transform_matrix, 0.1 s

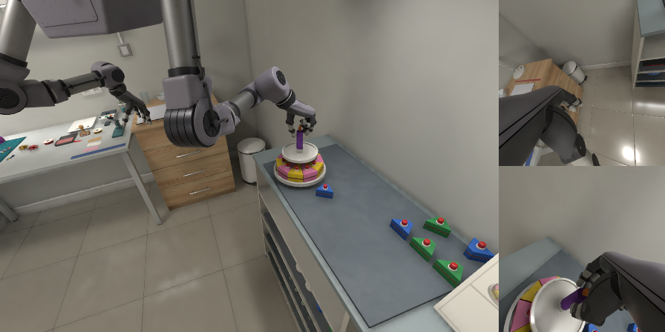R 308 -372 194, -1 0 -100, 75 -67 -1, 28, tips 15 25 124, 22 68 125, 5 68 125, -11 40 64, -27 38 58. L 167 305 213, -34 4 -94, -94 5 34, 96, tips 15 12 123, 26 -105 124, 5 -106 125, -16 -106 122, -40 -102 103. Base. Camera -419 -599 604, 69 43 -58, 46 -88 -11
right matrix: 0.667 0.745 -0.013 0.308 0.745 -0.667 -0.004 -0.372 -0.012 -0.007 -1.000 0.194; gripper: 0.028; thumb: 0.015 0.025 0.124; index: 0.022 0.068 0.125; middle: 0.005 0.068 0.125; ring: -0.011 0.040 0.064; little: -0.027 0.038 0.058
left matrix: -0.061 -0.940 -0.335 0.167 -0.998 0.050 0.041 0.305 -0.022 0.337 -0.941 0.213; gripper: 0.096; thumb: 0.015 0.012 0.123; index: 0.026 -0.105 0.124; middle: 0.005 -0.106 0.125; ring: -0.016 -0.106 0.122; little: -0.040 -0.102 0.103
base: 0.000 0.000 0.000

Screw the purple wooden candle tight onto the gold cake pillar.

right matrix: 0.264 0.964 -0.005 0.306 0.964 -0.264 -0.002 -0.372 -0.003 -0.004 -1.000 0.194; ring: -0.011 0.040 0.066; little: -0.027 0.038 0.059
left matrix: -0.061 -0.940 -0.334 0.167 -0.998 0.050 0.042 0.305 -0.023 0.336 -0.942 0.212
